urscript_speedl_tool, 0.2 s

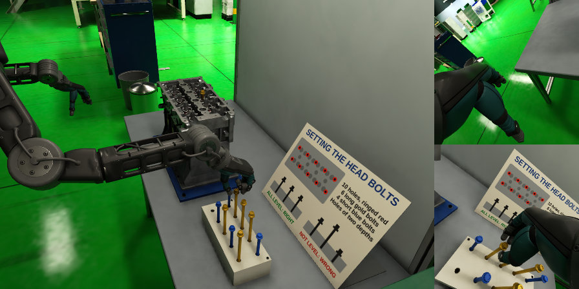R 57 611 717, 0 100 0, 93 0 36, 23, tips 15 28 124, 24 66 126, 6 66 126, -10 41 66. L -593 619 1272, 0 100 0, -31 0 -95, 96, tips 15 12 123, 21 -106 124, 4 -106 125, -13 -107 122. Camera 782, 0 54 84, 100 0 0

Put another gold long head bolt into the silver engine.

speedl(in_tool([0.000, 0.000, 0.000, 0.00, 0.00, 0.00]), a=5) # right
rq_move(211) # right
set_thumb([-0.001, 0.021, 0.005]) # right
set_index([0.000, -0.035, 0.000]) # right
set_middle([0.000, -0.030, 0.004]) # right
set_ring([0.000, 0.000, 0.000]) # right
speedl(in_tool([0.000, 0.000, 0.000, 0.00, 0.00, 0.00]), a=5) # left
rq_move(0) # left
set_thumb([0.000, 0.000, 0.000]) # left
set_index([0.000, 0.000, 0.000]) # left
set_middle([0.000, 0.000, 0.000]) # left
set_ring([0.000, 0.000, 0.000]) # left
